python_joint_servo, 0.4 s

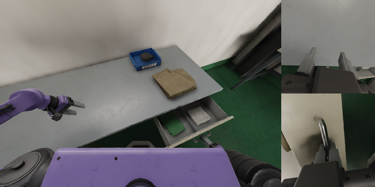R joints 111 131 10 89 24 -52 -51, 219 -463 686, 84 34 -42, -39 -16 -91, 12. L joints 59 117 109 136 -53 -67 66, 336 363 945, 20 -32 -93, 50 -78 37, 55. Torso joints 750. Base. Head 0 57. Camera 118 0 1453, 54 0 -84, 0 -100 0
right.servo_j([1.935, 2.290, 0.183, 1.555, 0.416, -0.905, -0.891])
right.gripper.move(0.012)
left.servo_j([1.031, 2.040, 1.902, 2.376, -0.930, -1.169, 1.150])
left.gripper.move(0.055)
torso.move(0.750)
base.move(0.000, 0.000, 0.000)
head.move(0.000, 1.000)

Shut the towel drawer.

right.servo_j([2.074, 2.246, 0.117, 1.619, 0.384, -0.720, -0.928])
right.gripper.move(0.008)
left.servo_j([1.029, 2.036, 1.905, 2.374, -0.931, -1.171, 1.154])
